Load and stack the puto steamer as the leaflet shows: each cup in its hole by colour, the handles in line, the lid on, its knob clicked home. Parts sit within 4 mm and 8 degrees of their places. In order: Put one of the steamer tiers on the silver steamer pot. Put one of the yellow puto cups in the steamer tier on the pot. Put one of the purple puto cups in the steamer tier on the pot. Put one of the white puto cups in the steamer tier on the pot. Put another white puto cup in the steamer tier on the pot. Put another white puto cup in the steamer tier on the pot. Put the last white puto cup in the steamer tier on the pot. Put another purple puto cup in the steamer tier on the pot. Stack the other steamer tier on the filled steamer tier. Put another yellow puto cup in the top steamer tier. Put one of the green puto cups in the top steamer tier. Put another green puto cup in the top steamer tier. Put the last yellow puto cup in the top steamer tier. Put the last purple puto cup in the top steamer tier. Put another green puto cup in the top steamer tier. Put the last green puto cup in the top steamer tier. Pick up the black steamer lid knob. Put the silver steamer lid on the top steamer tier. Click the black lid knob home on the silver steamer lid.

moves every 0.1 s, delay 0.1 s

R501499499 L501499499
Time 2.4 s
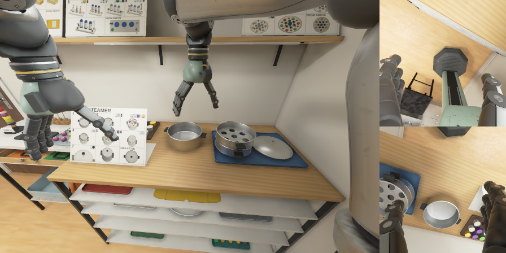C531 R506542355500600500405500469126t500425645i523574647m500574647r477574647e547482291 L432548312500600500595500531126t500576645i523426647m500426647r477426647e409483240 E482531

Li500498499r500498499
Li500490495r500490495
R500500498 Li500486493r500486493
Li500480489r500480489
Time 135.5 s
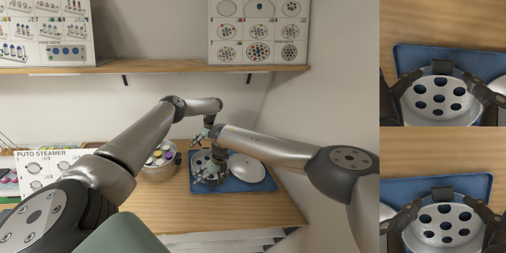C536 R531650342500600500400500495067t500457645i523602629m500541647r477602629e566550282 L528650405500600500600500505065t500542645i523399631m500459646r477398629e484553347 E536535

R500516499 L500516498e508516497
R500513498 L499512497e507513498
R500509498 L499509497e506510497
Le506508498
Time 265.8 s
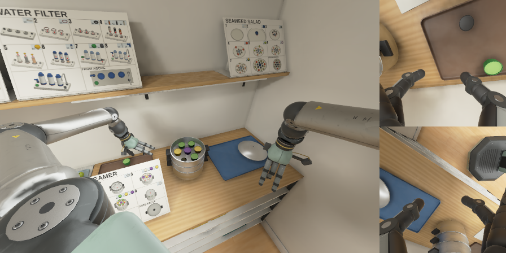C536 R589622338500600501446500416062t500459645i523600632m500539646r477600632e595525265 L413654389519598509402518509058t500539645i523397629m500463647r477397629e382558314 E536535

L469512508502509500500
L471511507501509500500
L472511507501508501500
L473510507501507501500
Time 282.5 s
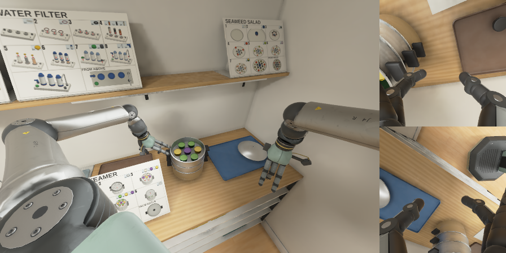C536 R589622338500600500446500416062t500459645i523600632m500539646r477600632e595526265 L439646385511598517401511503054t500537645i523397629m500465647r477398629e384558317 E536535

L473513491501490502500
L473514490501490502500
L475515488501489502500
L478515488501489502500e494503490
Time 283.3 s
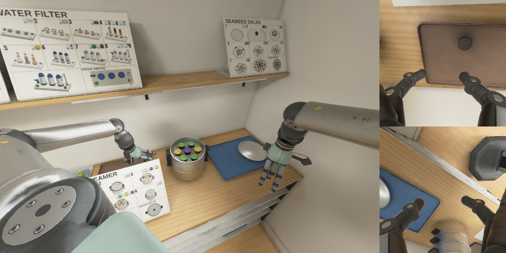C536 R589622338500600500446500416062t500459645i523600632m500539646r477600632e595526265 L418660377499598520404505472054t500537645i523397629m500465647r477398629e378559307 E536535

L485517487501490501500
L486517489500491501500
L489517491500493501500
L492518492500494500500
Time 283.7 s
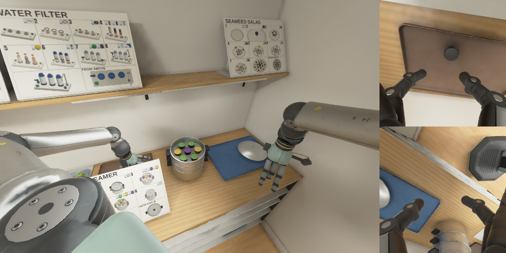C536 R589622338500600500446500416062t500459645i523600632m500539646r477600632e595526265 L411668372495598520409504458054t500537645i523397629m500465647r477398629e377559306 E536535

L496517494500495500500
L498516496501496500500
L500515497501497500500
L500514497500498500500
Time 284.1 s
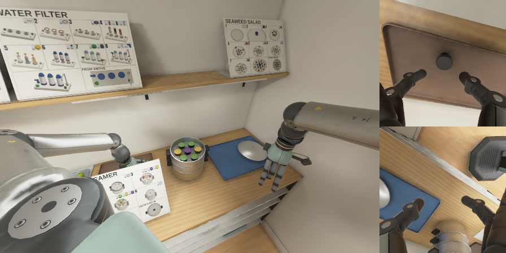C536 R589622338500600500446500416062t500459645i523600632m500539646r477600632e595526265 L409676370493598520412504452054t500537645i523397629m500465647r477398629e379559309 E536535

L500513498
L501512499
L501509499
L501506499
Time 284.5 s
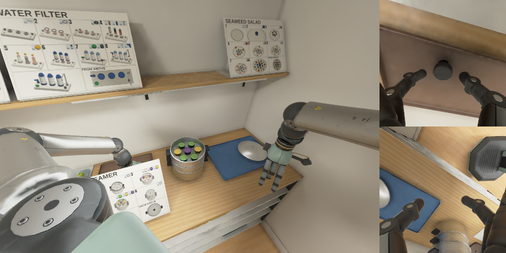C536 R589622338500600500446500416062t500459645i523600632m500539646r477600632e595526265 L410682370493598519413503451054t500537645i523397629m500465647r477398629e381560312 E536535

hold
hold
hold
L500499498t500497500m500503500
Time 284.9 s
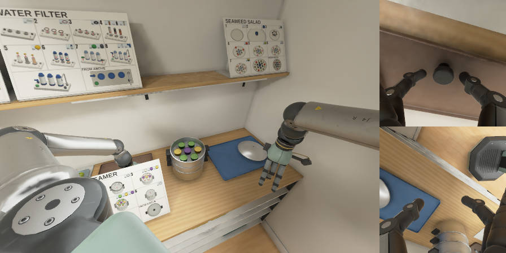C536 R589622338500600500446500416062t500459645i523600632m500539646r477600632e595525265 L410684370493598520413504451053t500536645i523397629m500465647r477398629e382560313 E536535

L499499497t500493500m500507500
Lt500490500m500510500
L500499498t500499500m500502500
Lt500495499i500504503m500507498r500503503
Lt500498500i500501500m500502500r500499500
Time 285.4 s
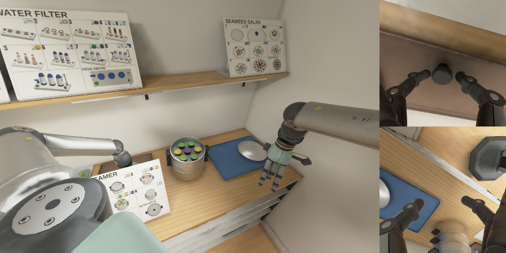C536 R589622338500600500446500416062t500459645i523600632m500539646r477600632e595526265 L409684370493598519413504451041t500531645i523397629m500472647r477398629e381560313 E536535

Lt500495500i500499499m500504500
Lm500502501
Lt500499500i500499500m500502500
Lt500496499i500503503m500507498r500502501
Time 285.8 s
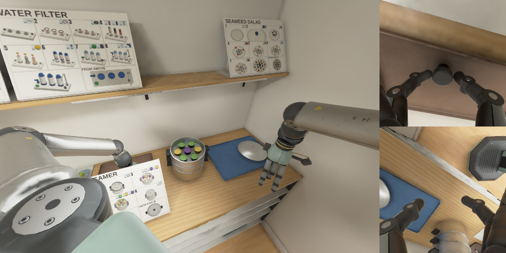C536 R589622338500600500446500416062t500459645i523600632m500539646r477600632e595526265 L409684370493598519413503451033t500527645i523397629m500476646r477399630e381560313 E536535

Lt500498500i500500501m500501500r500499499
Lt500497499i500501501m500504499r500499499
L500498499t500493499i500502502m500509498r500499499
L501495499t500485495i500505504m500523491r500501501
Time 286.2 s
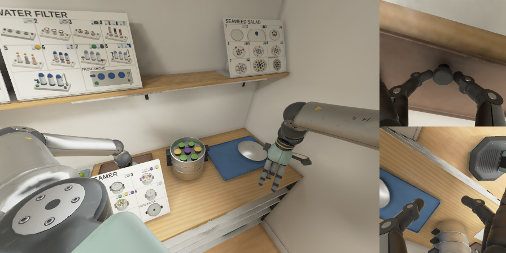C536 R589622338500600500446500416062t500459645i523600632m500539646r477600632e595526265 L409684370493598519413503451031t500526644i523398630m500477646r477401632e381560313 E536535

L501490499t500475490i500506505m500536482r500503503
L500485499t500472487i500507505m500540477r500505504
L501481500t500471487i500506505m500541477r500506504
L504478502i500507505r500505504
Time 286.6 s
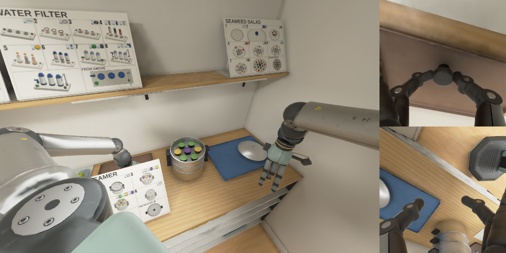C536 R589622338500600500446500416062t500459645i523600632m500539646r477600632e595526265 L410679370493598519413504451027t500524644i523405636m500479645r477405636e379559310 E536535

L509476506500499500500i500507504r500504503
L514478512i500505503r500505503
L519480517500498500500i500505503r500503502
L521483518i500506503
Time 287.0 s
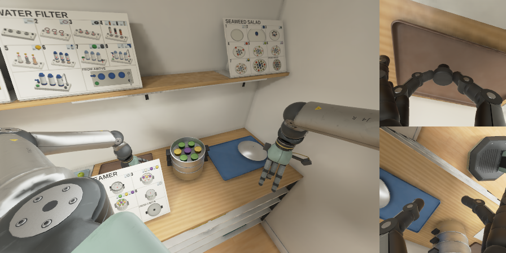C536 R589622338500600500446500416062t500459645i523600632m500539646r477600632e595526265 L415669375493598519414504450027t500524644i523413641m500479646r477412641e381559312 E536535

L520485517500499500500r500502501
L518487514500499500500
L515488511i500504502
L511490508500499501500i500504502r500502501
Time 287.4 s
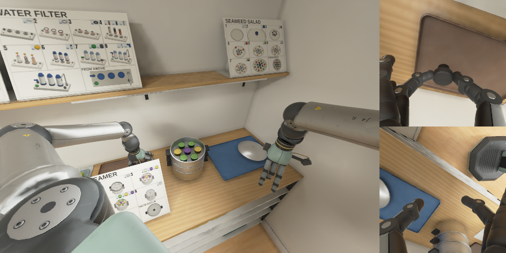C536 R589622338500600500446500416062t500459645i523600632m500539646r477600632e595525265 L423664382493598519414504448027t500524644i523419644m500479646r477414642e385559318 E536535

L509492506r500503501
L505495503
Lr500503501
Lr500504502
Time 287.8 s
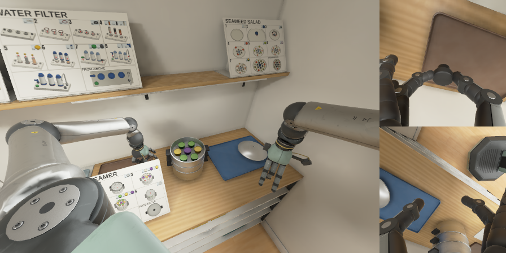C536 R589622338500600500446500416062t500459645i523600632m500539646r477600632e595525265 L425662384492598519415503448027t500524644i523422645m500479646r477418643e387560320 E536535

L500499498
hold
L501499499
B500500501
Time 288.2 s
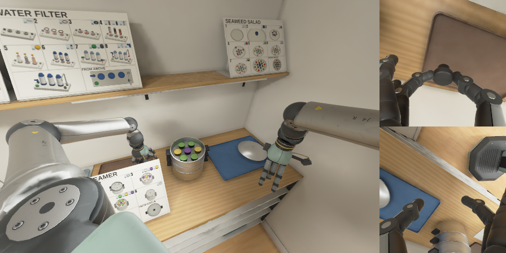C536 R589622338500600500446500416062t500459645i523600632m500539646r477600632e595525265 L425662384492598519415503448027t500524644i523422645m500479646r477421645e387560320 E536535

L502499500 B501499502
L502499500 B501498503
L503499501500501500500 B501498504
L504498501 B501498505
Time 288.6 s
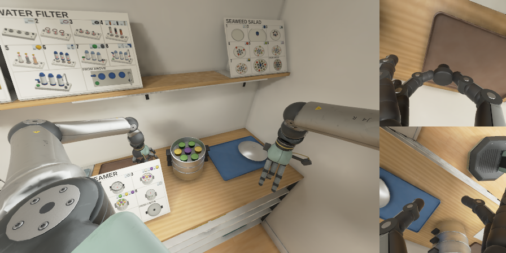C536 R589622338500600500446500416062t500459645i523600632m500539646r477600632e595525265 L426662385492598519414503448027t500524644i523422645m500479646r477421645e387560321 E536535

L504498502501501499500 B501497506
L504499502501501499500 B501497507
L505499502500502500500 B502497508
L506498503 B502496509
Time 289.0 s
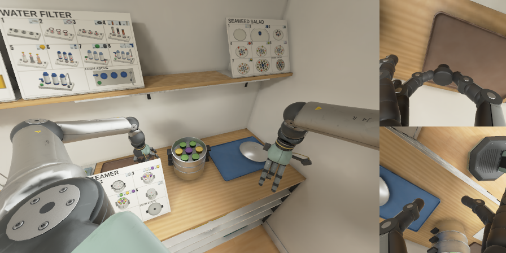C536 R589622338500600501446500416062t500459645i523600632m500539646r477600632e595525265 L428662386493598520414504450027t500524644i523422645m500479646r477421645e389560322 E536535

L507499504500502500500 B502495510
L507498504500502500500 B503495510
L508498503500502500500 B503495511
L508499504500502500500 B503495512
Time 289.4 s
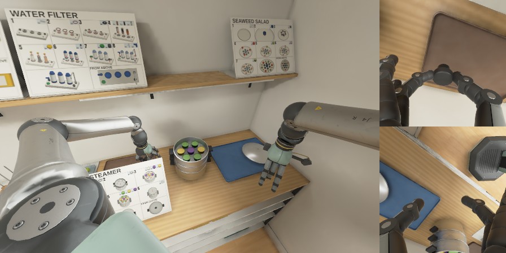C536 R589622338500600500446500416062t500459645i523600632m500539646r477600632e595525265 L431662389494598519412504452027t500524644i523422645m500479646r477421645e391560325 E536535

L508499505501503500500e509498509 B503495512
L509498505501503500500e510498510 B503494513
L510499505500503500500e509498510 B503493514
L510499505500503500500 B504493515
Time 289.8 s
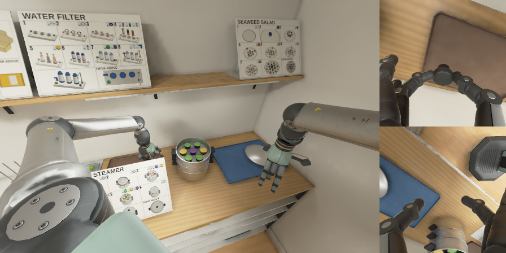C536 R589623338500600500446500416062t500459645i523600632m500539646r477600632e595526265 L434663391494598520410504456027t500524644i523422645m500479646r477421645e394560327 E536535

L512497506501503500500 B504493516
L512499506500503500500 B504493517
L512499507500503500500 B504492517
L512499506500504500500 B504492518
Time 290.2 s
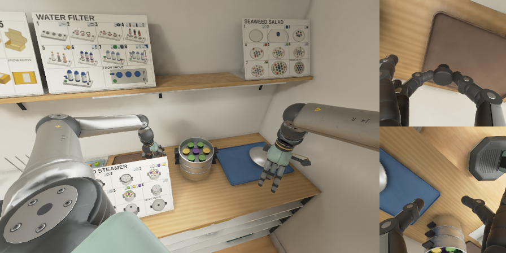C536 R589623338500600500446500416062t500459645i523600632m500539646r477600632e595526265 L439663394495598520408504460027t500524644i523422645m500479646r477421645e397560331 E536535

L513498506500504500500 B504492519
L514498506500504500500 B505491519
L515499506501504500500 B505491519
L516499507501504500500 B505491520
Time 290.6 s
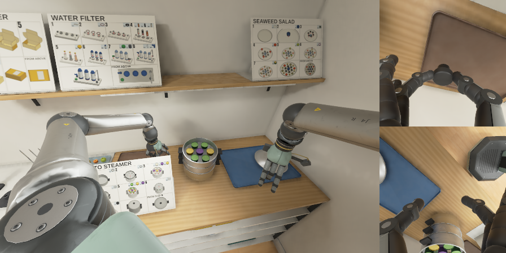C536 R589623338500600500446500416062t500459645i523600632m500539646r477600632e595526266 L445663398496598520406504466027t500524644i523422645m500479646r477421645e402561334 E536535

L516498507500504500500e515499511 B505491521
L515498507500504500500e516497512 B505490522
L516498506500504500500 B505490522
L517498506500504500500 B506490522
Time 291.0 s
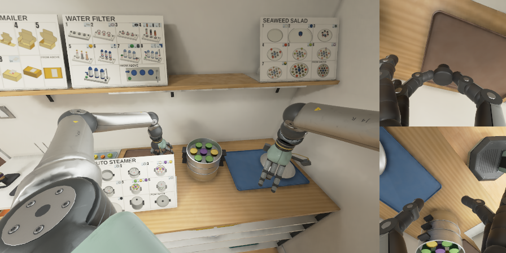C536 R589622338500600500446500416062t500459645i523600632m500539646r477600632e595525265 L452662401498598520404504471027t500524644i523422645m500479646r477421645e407559338 E536535

L517498505500505500500 B506490522
L518499506500505500500 B505490523
L518499506501504500500 B505489524
L518499505501504500500 B506489524
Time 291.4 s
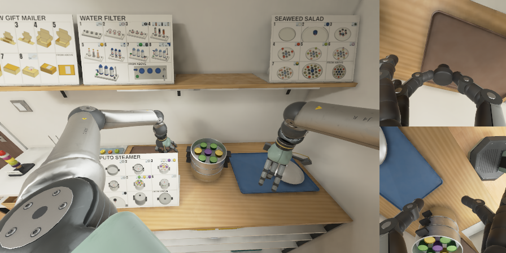C536 R588622338500600500446500416062t500459645i523600632m500539646r477600632e595525264 L460662405499598521402504479027t500524644i523422645m500479646r477421645e413559342 E536535

L519498505500505500500 B506489524
L520498505500505500500 B506489524
L520499505500505500500 B506489525
L520499504500505500500 B506489525
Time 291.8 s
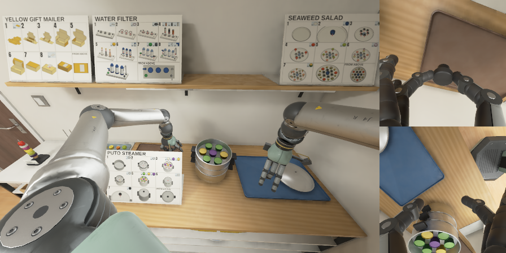C536 R589622338500600500446500416062t500459645i523600632m500539646r477600632e595525266 L467662407500598521401504485027t500524644i523422645m500479646r477421645e420560345 E536535

L519498504501505500500 B506489524
L520498503501505500500 B506489525
L520498503500505500500 B506489525
L520499503500505500500 B506489525
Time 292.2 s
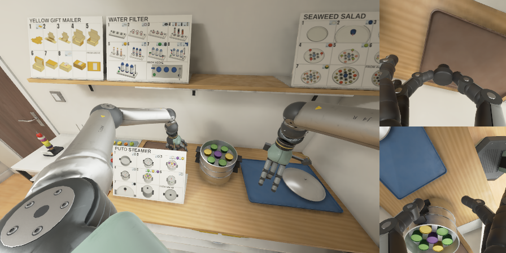C536 R588622338500600500446500416062t500459645i523600632m500539646r477600632e595525265 L476662410502598521400504493027t500524644i523422645m500479646r477421645e426560347 E536535

L521499503500505500500 B506488525
L521498502500505500500 B506488525
L521498501500504500500 B507489525
L521498501501505500500 B507489526
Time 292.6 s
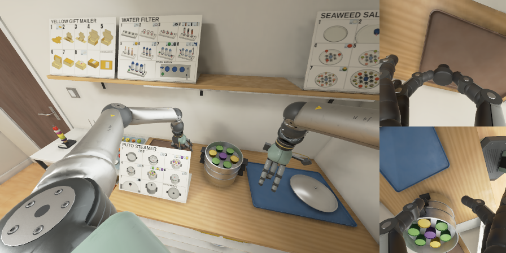C536 R588622338500600500446500416062t500459645i523600632m500539646r477600632e595525266 L485662412503598520400504500027t500524644i523422645m500479646r477421645e434561349 E536535

L520499501501505500500e521498504 B506489526
L520499501500505500500e523499504 B506489525
L520498500500505500500 B506489524
L520499499500505500500 B506489525
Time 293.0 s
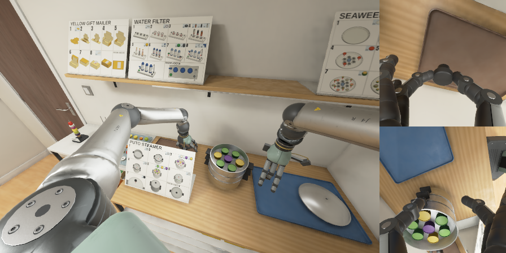C536 R588623338500600500446500416062t500459645i523600632m500539646r477600632e595526265 L494663413505598520400504508027t500524644i523422645m500479646r477421645e442561351 E536535

L521498499500505500500 B506489525
L520499499500504500500 B506489524
L520499498501504500500 B506489524
L519498498501505500500 B505489523
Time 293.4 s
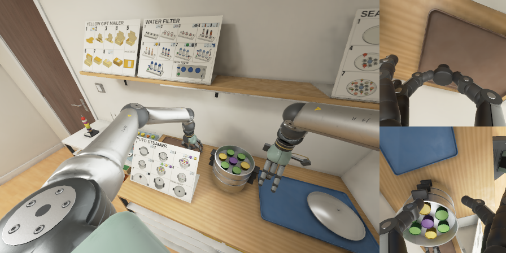C536 R588623338500600500446500416062t500459645i523600632m500539646r477600632e595526265 L503663413506598519401503514027t500524644i523422645m500479646r477421645e449562351 E536535

L519498498500505499500 B505490523
L519498497500504499500 B506490523
L518499497500504500500 B506490522
L517499498500504500500 B505490521
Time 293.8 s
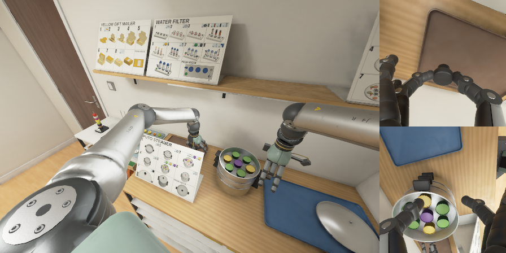C536 R588623338500600501446500416062t500459645i523600632m500539646r477600632e595526266 L511663413508598519402504521027t500524644i523422645m500479646r477421645e455562352 E536535

L518498496500505500500 B505490521
L517498496501504500500 B505490521
L517498496501504500500 B505491521
L516498496500504500500 B505492520
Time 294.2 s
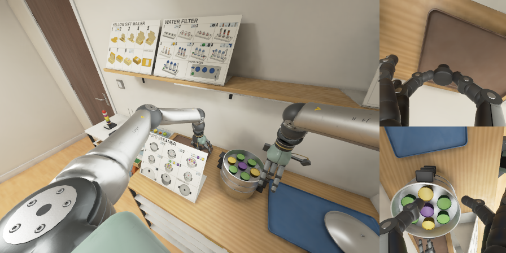C536 R588623338499600500446500416062t500459645i523600632m500539646r477600632e594526265 L520663412509598519404504528027t500524644i523422645m500479646r477421645e461563352 E536535

L515499496500504500500 B505492519
L514499496500503500500 B504491519
L514499495500503500500 B504492518
L514498494500504500500 B504492517
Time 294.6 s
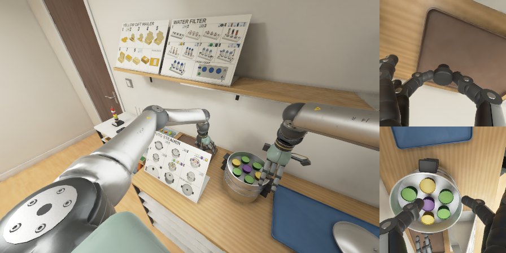C536 R588623338500600500446500416062t500459645i523600632m500539646r477600632e594526265 L525663411510598518406504533027t500524644i523422645m500479646r477421645e467563350 E536535

L513498495501504500500 B504493516
L512499496501503500500 B504493515
L512499496500503500500 B504493515
L511499495 B503493515
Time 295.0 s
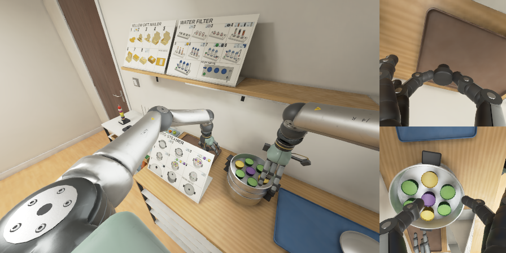C536 R588623338500600500446500416062t500459645i523600632m500539646r477600632e594526265 L532663410511598518408504538027t500524644i523422645m500479646r477421645e472564350 E536535

L511498494500502500500 B503494514
L510498495500503500500 B503494513
L509498495500503500500 B503495512
L508499495 B503495511
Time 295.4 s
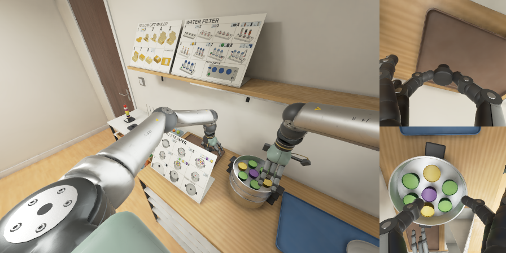C536 R588623338500600500446500416062t500459645i523600632m500539646r477600632e594526265 L536663409512598517409504542027t500524644i523422645m500479646r477421645e476564349 E536535

L508499496500502500500 B502495510
L507499496 B502496509
L506498495501502500500 B502496509
L505498496 B502496508
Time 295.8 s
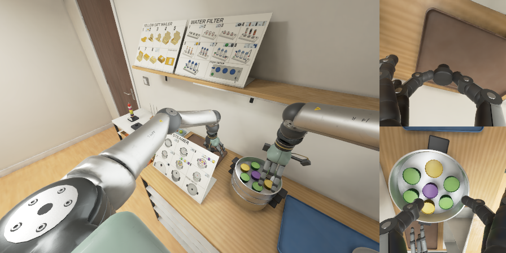C536 R588623338499600500446500416062t500459645i523600632m500539646r477600632e594526265 L539663408512598516410504544027t500524644i523422645m500479646r477421645e478565348 E536535

L505499496500501500500 B502497507
L505499496500501500500 B502498506
L504499497500501500500 B501498505
L502498498500501500500 B501498504
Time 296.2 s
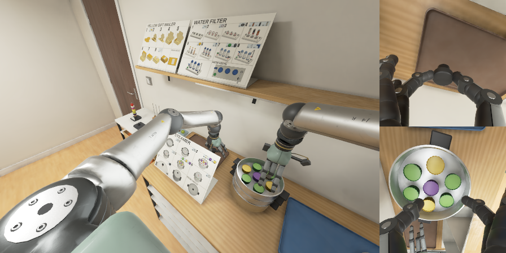C536 R588623338500600500446500416062t500459645i523600632m500539646r477600632e594526265 L542663407513598517411504545027t500524644i523422645m500479646r477421645e480565348 E536535

L501498497 B501498503
L501498497
L501499497 B500499501
hold
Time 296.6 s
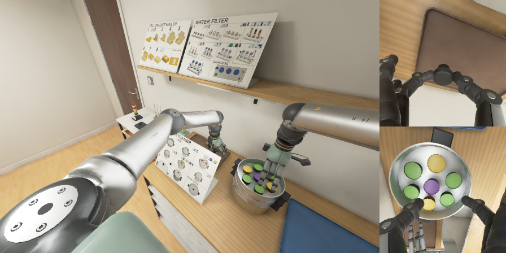C536 R588623338500600500446500416062t500459645i523600632m500539646r477600632e594526265 L543663407513598516411504546027t500524644i523422645m500479646r477421645e481565347 E536535

hold
hold
E490501
E466504
